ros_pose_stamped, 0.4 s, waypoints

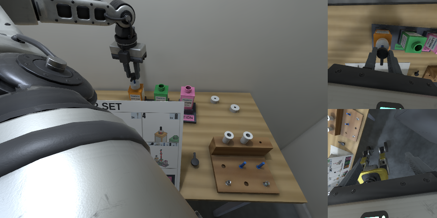R 276 -170 404, 0 0 -100, 0 -100 0, 110. L 295 513 187, 0 0 -100, 59 -81 0, 26. Base. Head 52 49. Camera 88 61 535, 41 52 -75, 78 -62 0
right_pose: {position: {x: 0.2762, y: -0.1701, z: 0.4038}, orientation: {x: 1.000, y: -0.001, z: 0.001, w: 0.001}}
right_gripper: {position: 0.1100}
left_pose: {position: {x: 0.2951, y: 0.5133, z: 0.1874}, orientation: {x: -0.951, y: -0.310, z: -0.002, w: 0.000}}
left_gripper: {position: 0.0263}
base: {forward: 0.0000, left: 0.0000, turn_left: 0.000}
head: {pan: 0.900, tilt: 0.850}

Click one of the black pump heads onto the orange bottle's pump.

right_pose: {position: {x: 0.2771, y: -0.1694, z: 0.4036}, orientation: {x: 1.000, y: 0.001, z: -0.001, w: -0.004}}
left_pose: {position: {x: 0.2939, y: 0.5134, z: 0.1863}, orientation: {x: -0.951, y: -0.310, z: -0.001, w: 0.000}}
left_gripper: {position: 0.0483}
base: {forward: -0.0012, left: 0.0000, turn_left: 0.000}
head: {pan: 0.898, tilt: 0.849}
